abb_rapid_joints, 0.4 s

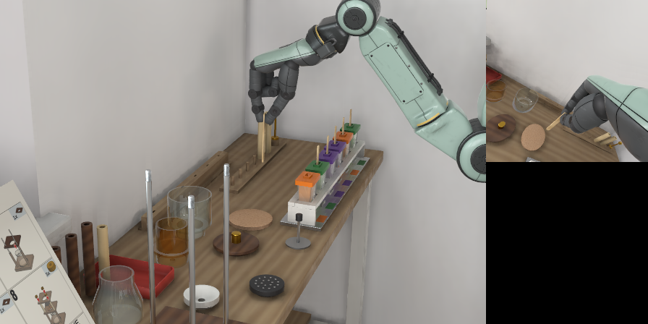R joints -65 9 133 -13 -96 14, 318 441 223, 10 15 -98, 70 70 17, 0, tips 19 49 148, 22 64 150, 8 54 76, -14 52 67. Torso joints 653. Base. Camera -1054 955 681, 88 -30 -35, -32 -95 1
MoveAbsJ [-64.9,8.8,133.2,-12.8,-96.3,13.6], vmax, fine, tool0;
g_MoveTo 0.0;
Set_thumb [19.1,49.0,147.8];
Set_index [22.2,64.2,149.7];
Set_middle [7.9,54.1,75.8];
Set_ring [-13.6,52.2,66.9];
Set_torso [653.3];
Set_base [0.0,0.0,0.0];

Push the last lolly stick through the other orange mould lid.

MoveAbsJ [-61.4,1.7,142.0,-10.4,-98.0,11.1], vmax, fine, tool0;
Set_thumb [20.5,62.4,142.9];
Set_index [24.2,51.3,144.6];
Set_middle [7.8,53.8,76.3];
Set_base [0.1,0.0,0.0];
